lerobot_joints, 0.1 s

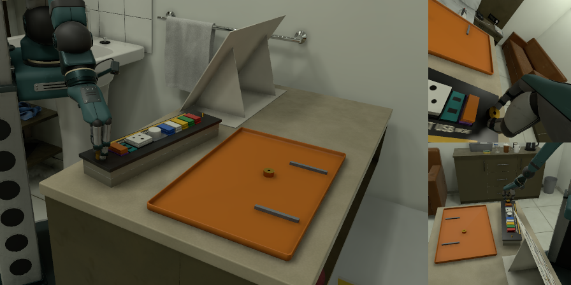R joints 89 18 131 -5 0, 83 -471 66, 0 0 -100, 2 -100 0, 9, tips 14 30 124, 16 63 126, 6 44 70. Torso joints 559. Base. Camera -97 -1274 475, 44 79 -43, 89 -46 6
{"j1.pos": 89.1, "j2.pos": 17.5, "j3.pos": 130.5, "j4.pos": -5.2, "j5.pos": -0.2, "grip.pos": 9, "thumb_x.pos": 13.8, "thumb_y.pos": 29.8, "thumb_z.pos": 124.4, "index_x.pos": 16.4, "index_y.pos": 62.8, "index_z.pos": 125.5, "middle_x.pos": 6.1, "middle_y.pos": 44.3, "middle_z.pos": 69.8, "t1.pos": 558.9, "forward.pos": 0.0, "left.pos": 0.0, "turn_left.pos": 0.0}

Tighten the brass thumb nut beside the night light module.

{"j1.pos": 89.1, "j2.pos": 17.5, "j3.pos": 130.5, "j4.pos": -5.2, "j5.pos": -0.2, "grip.pos": 0, "thumb_x.pos": 16.8, "thumb_y.pos": 28.8, "thumb_z.pos": 124.4, "index_x.pos": 14.4, "index_y.pos": 63.8, "index_z.pos": 125.5, "middle_x.pos": 6.1, "middle_y.pos": 44.3, "middle_z.pos": 69.1, "t1.pos": 558.9, "forward.pos": 0.0, "left.pos": 0.0, "turn_left.pos": 0.0}
